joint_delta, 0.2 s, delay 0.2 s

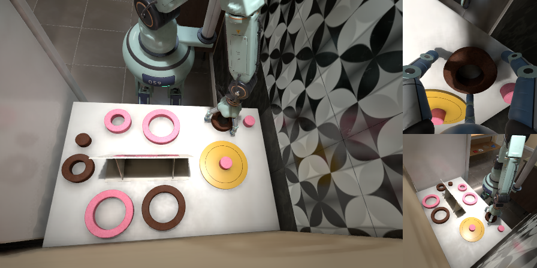R joints -44 28 125 -15 22 -32, 261 278 22, 0 0 -100, 0 100 0, 126, tips 0 -71 147, 61 35 146, -61 36 146. Torso joints 269. Base. Camera 663 33 792, -39 17 -91, 5 98 17

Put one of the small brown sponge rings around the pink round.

R500500500499499501488t500506500i495497500m505497500
